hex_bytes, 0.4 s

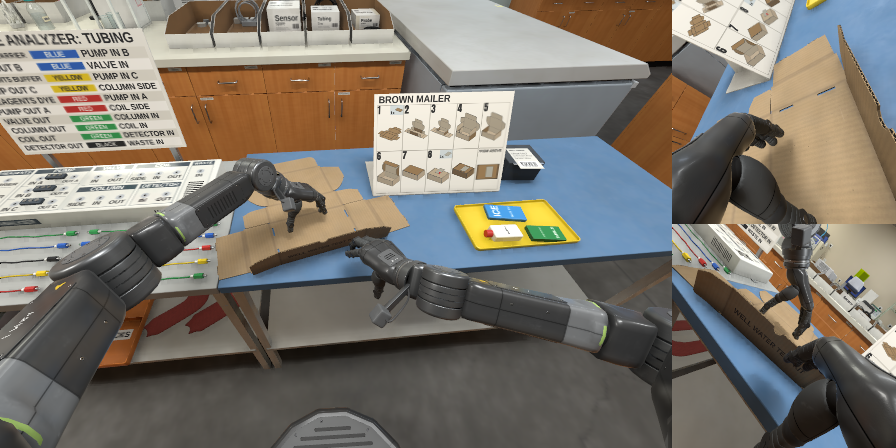R 63 536 339, -19 94 28, -52 -34 79, 96, tips 15 -12 123, 21 102 125, 4 107 125, -12 107 121, -28 104 102. L -81 557 526, 1 100 0, -79 1 -62, 96, tips 18 9 124, 21 -105 125, 5 -101 127, -12 -105 122, -28 -103 103. Base. Head -3 46. Camera 1398, 0 74 67, 100 0 0

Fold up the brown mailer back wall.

5906D372B82D86C6930008008008008008008008008008008008008008008008008DE7FB6B882C7D151C0007F480C8008008117FE7F87DE7F28008127FA80780D80C800800800800800
